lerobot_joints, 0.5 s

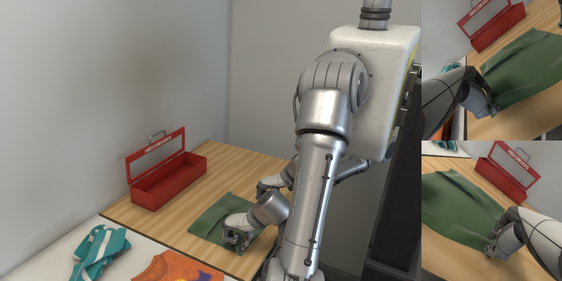R joints -11 26 -67 115 -36 -73 71, 302 -80 817, 2 0 -100, 100 1 2, 10, tips 15 31 134, 17 68 137, 7 47 80, -11 44 71. L joints -8 40 -70 120 -33 -70 83, 295 154 817, 2 -1 -100, -100 -1 -2, 7, tips 16 -33 134, 16 -66 137, 7 -47 80, -11 -43 71. Torso joints 892. Base. Camera -85 913 1570, 49 -77 -42, -84 -54 1
{"right_j1.pos": -10.9, "right_j2.pos": 25.7, "right_j3.pos": -66.5, "right_j4.pos": 115.3, "right_j5.pos": -35.6, "right_j6.pos": -72.6, "right_j7.pos": 71.4, "right_grip.pos": 10, "right_thumb_x.pos": 15.4, "right_thumb_y.pos": 31.2, "right_thumb_z.pos": 134.2, "right_index_x.pos": 16.5, "right_index_y.pos": 67.6, "right_index_z.pos": 136.5, "right_middle_x.pos": 7.2, "right_middle_y.pos": 46.9, "right_middle_z.pos": 79.9, "right_ring_x.pos": -10.6, "right_ring_y.pos": 43.5, "right_ring_z.pos": 71.2, "left_j1.pos": -7.9, "left_j2.pos": 40.3, "left_j3.pos": -70.2, "left_j4.pos": 120.0, "left_j5.pos": -33.2, "left_j6.pos": -70.1, "left_j7.pos": 82.9, "left_grip.pos": 7, "left_thumb_x.pos": 15.7, "left_thumb_y.pos": -33.3, "left_thumb_z.pos": 134.4, "left_index_x.pos": 16.4, "left_index_y.pos": -66.3, "left_index_z.pos": 137.1, "left_middle_x.pos": 7.0, "left_middle_y.pos": -46.7, "left_middle_z.pos": 79.8, "left_ring_x.pos": -11.0, "left_ring_y.pos": -43.1, "left_ring_z.pos": 71.2, "t1.pos": 891.5, "forward.pos": 0.0, "left.pos": 0.0, "turn_left.pos": 0.0}

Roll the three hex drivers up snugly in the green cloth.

{"right_j1.pos": -11.0, "right_j2.pos": 25.7, "right_j3.pos": -66.6, "right_j4.pos": 114.7, "right_j5.pos": -35.1, "right_j6.pos": -72.6, "right_j7.pos": 71.4, "right_grip.pos": 0, "right_thumb_x.pos": 17.0, "right_thumb_y.pos": 38.9, "right_thumb_z.pos": 134.2, "right_index_x.pos": 18.4, "right_index_y.pos": 53.8, "right_index_z.pos": 134.8, "right_middle_x.pos": 7.1, "right_middle_y.pos": 47.0, "right_middle_z.pos": 79.8, "right_ring_x.pos": -10.6, "right_ring_y.pos": 43.2, "right_ring_z.pos": 71.1, "left_j1.pos": -8.0, "left_j2.pos": 40.1, "left_j3.pos": -70.4, "left_j4.pos": 119.4, "left_j5.pos": -32.9, "left_j6.pos": -70.3, "left_j7.pos": 82.8, "left_grip.pos": 0, "left_thumb_x.pos": 17.4, "left_thumb_y.pos": -42.4, "left_thumb_z.pos": 134.4, "left_index_x.pos": 18.6, "left_index_y.pos": -51.6, "left_index_z.pos": 134.6, "left_middle_x.pos": 7.0, "left_middle_y.pos": -46.7, "left_middle_z.pos": 80.2, "left_ring_x.pos": -11.0, "left_ring_y.pos": -43.1, "left_ring_z.pos": 71.3, "t1.pos": 890.4, "forward.pos": -0.1, "left.pos": 0.0, "turn_left.pos": 0.0}
